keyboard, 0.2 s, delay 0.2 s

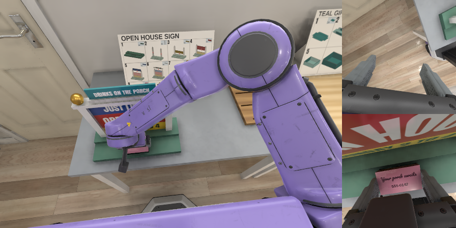R -136 570 240, -3 97 24, 99 0 11, 88. L -571 280 298, 0 100 0, 85 0 -52, 94. Base. Head -6 56. Camera 1383, 0 83 56, 100 0 0

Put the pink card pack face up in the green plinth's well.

R> f2 i2 j1 x10
